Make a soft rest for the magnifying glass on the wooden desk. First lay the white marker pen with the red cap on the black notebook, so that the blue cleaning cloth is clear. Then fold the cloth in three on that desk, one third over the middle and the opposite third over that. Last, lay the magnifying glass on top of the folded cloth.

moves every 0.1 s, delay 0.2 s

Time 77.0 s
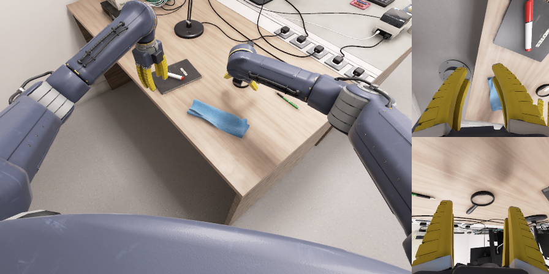C558 R537662418515581557407492536102e585596322 L452646398500600500553500585050e400604331

R502505513503487496500
R501502506
R501501502501498500503
hold
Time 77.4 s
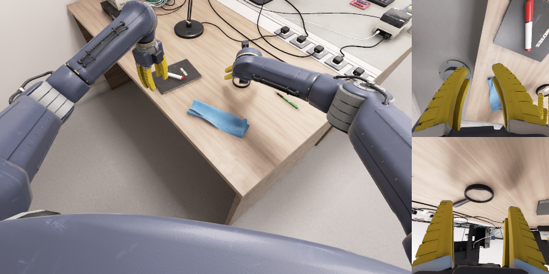C558 R538665427507577564401501511102e584595323 L452646398500600500553500585050e400604331

hold
hold
R500500500500501501503
hold
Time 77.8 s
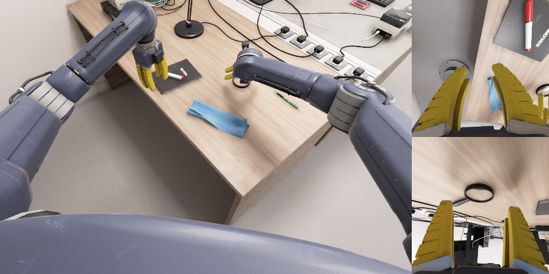C558 R538665427507576564400500510104e584595323 L452646398500600500553500585050e400604331

R500500500500500500500
hold
hold
R501505503498500500500
R502511507497500500500
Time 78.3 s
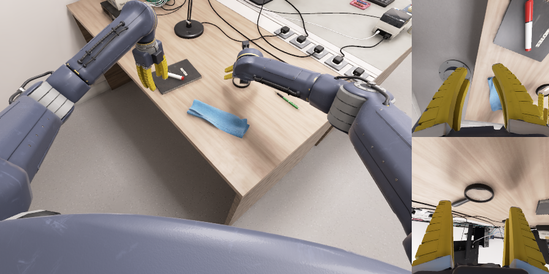C558 R538665427507576564401500510105e584595323 L452646398500600500553500585050e400604331

R503517511496499500500
R505520513495499501500
R504518513
R502515511499500500500
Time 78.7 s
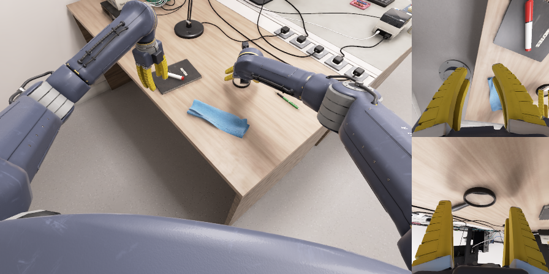C558 R539671430506580560400500509105e578596324 L452646398500600500553500585050e400604331

R501512509
R501510507
R501506504
hold
